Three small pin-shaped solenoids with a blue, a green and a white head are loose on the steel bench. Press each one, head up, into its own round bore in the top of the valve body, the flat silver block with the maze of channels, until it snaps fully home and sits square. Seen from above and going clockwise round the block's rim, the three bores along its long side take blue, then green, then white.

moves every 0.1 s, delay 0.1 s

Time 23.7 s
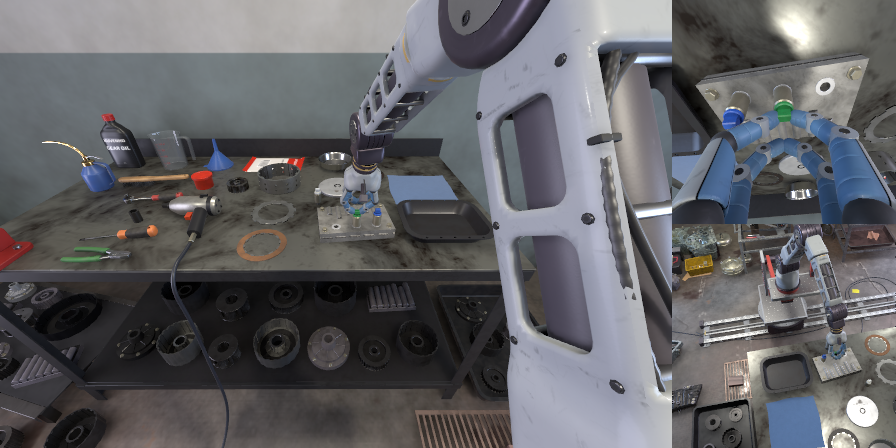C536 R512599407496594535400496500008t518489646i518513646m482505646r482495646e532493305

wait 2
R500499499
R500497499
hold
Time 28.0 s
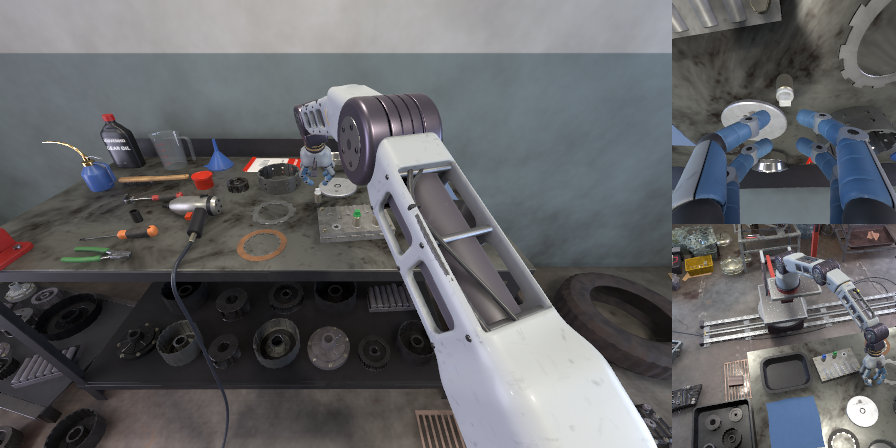C536 R481598450500588547400500499029t519478646i518522647m482522646r482478646e513529332

hold
hold
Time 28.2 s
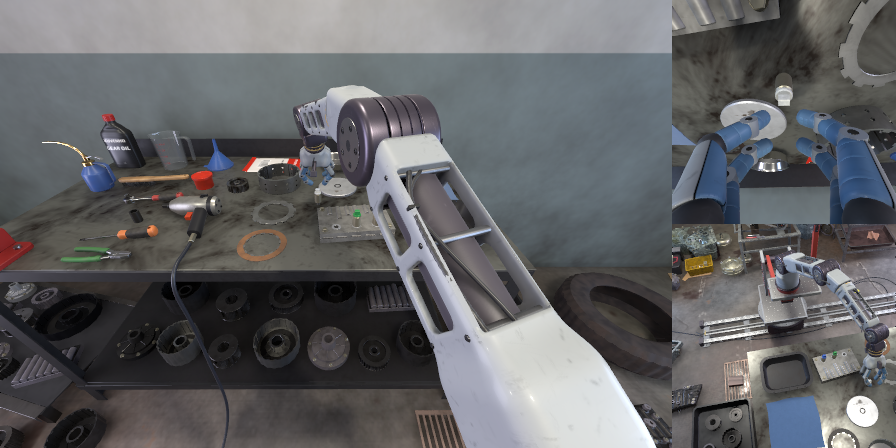C536 R481598450500588548400500499029t519478646i518522647m482522646r482478646e513529332

R500503500t500501500i500498500m500498500r500501500
R500507500t500502500i500495499m500496499r500504499
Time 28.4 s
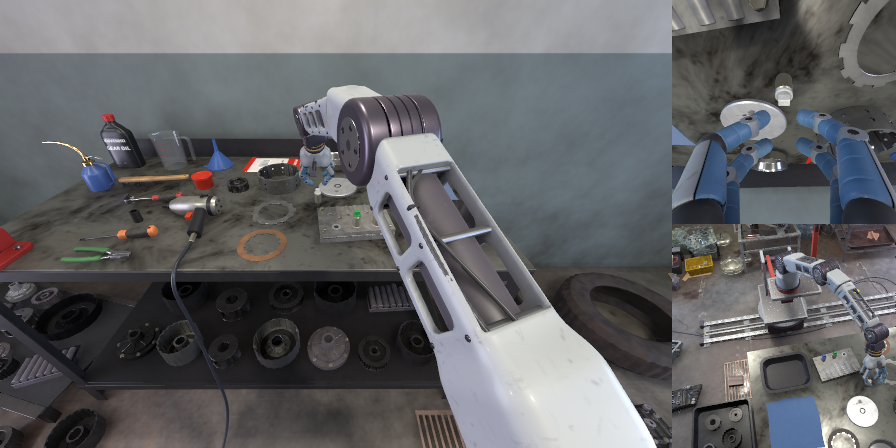C536 R481598450500588548400500499028t519478646i518522647m482522646r482478646e513529332

R499511500t500508498i500486496m500487496r500513496
R499513499t499500500i500499500m500499500r500500501
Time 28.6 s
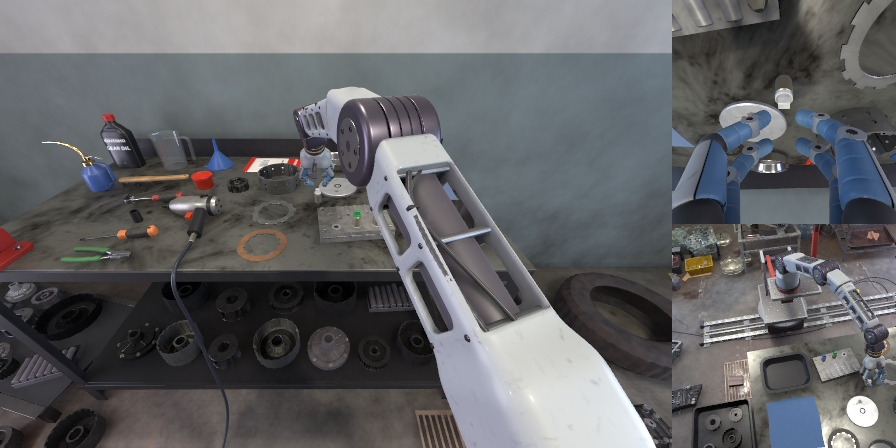C536 R481600450499588548400500499024t519479646i518519646m482520646r482480646e513529332

R500512499t500499501i500503501m500503501r500497501
R500509500i500507502r500494502
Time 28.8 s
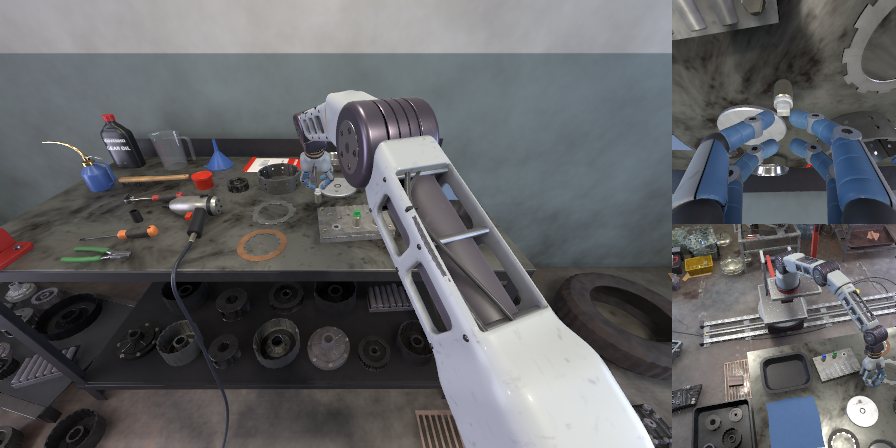C536 R480603450500588548400500499018t518482645i518515645m482515645r482484645e513530332

hold
hold
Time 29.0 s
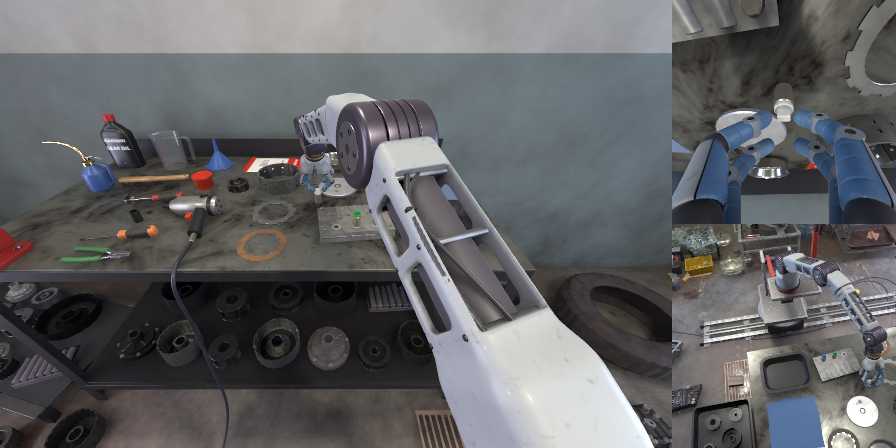C536 R480605450500588548400500499024t519480647i518519646m482520646r482480646e512530332

R500500500t500502500i500498500m500499500r500501500
Rt500505500i500495500m500496500r500504500
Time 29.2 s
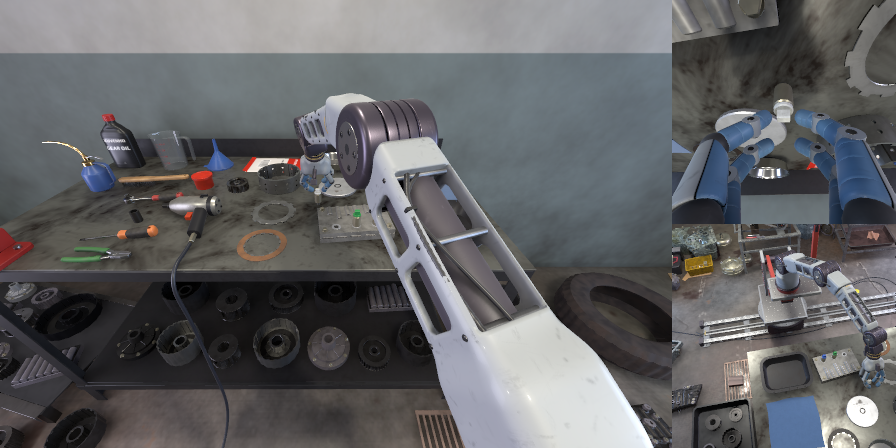C536 R480605450499588548400500499025t519480647i518520647m482520646r482480646e512530333

Rt500505500
Rt500505500i500495500m500496500r500504500
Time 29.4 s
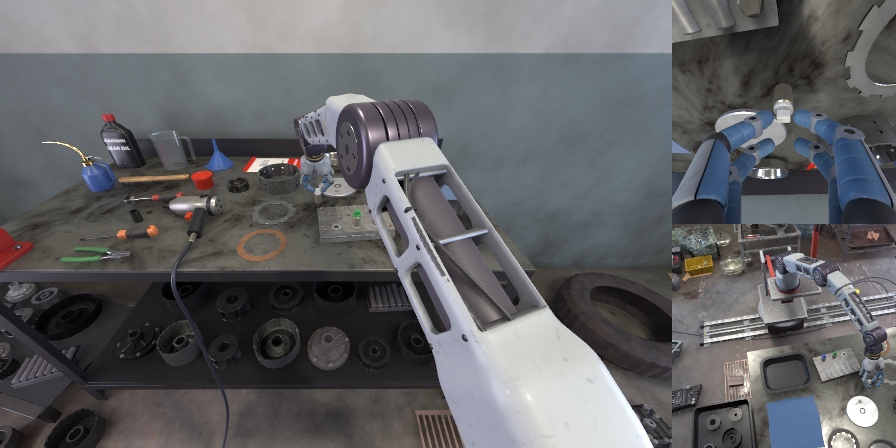C536 R480605450499588548400500499019t519483647i518517647m482518646r482482646e512530333

Rt500505500i500495500m500496500r500504500
Rt500505500i500495500m500496500r500504500
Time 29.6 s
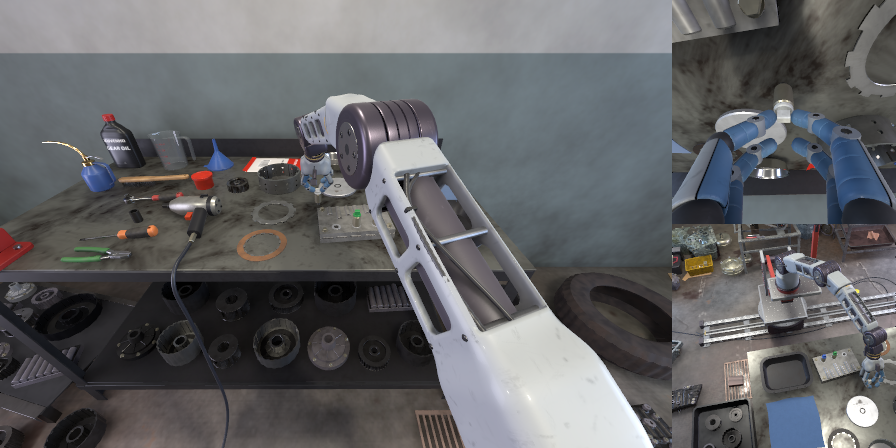C536 R480605450499588548400500499014t519485647i518515647m482516646r482484646e512530333

Rt499500500i500495500m500496501r500504501
Ri500499499m500496500r500504500
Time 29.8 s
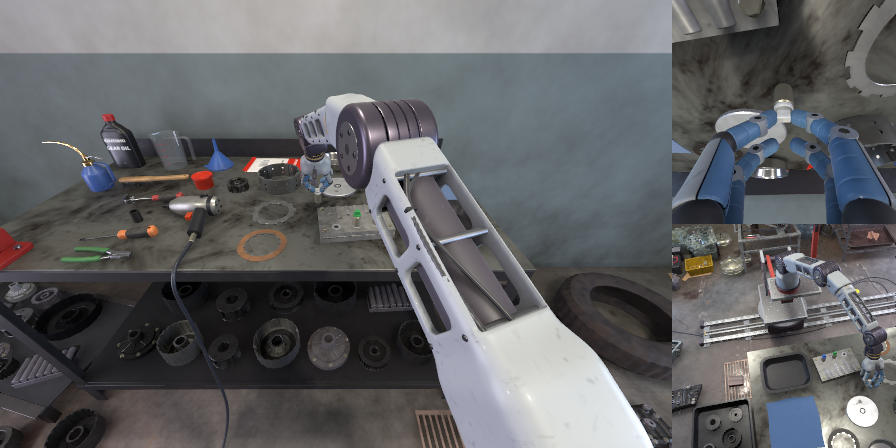C536 R480605450499588548400500499012t519487647i518514647m482514646r482486646e512530333

Ri500500499m500495500r500505500
Rt500501499m500494500r500506500
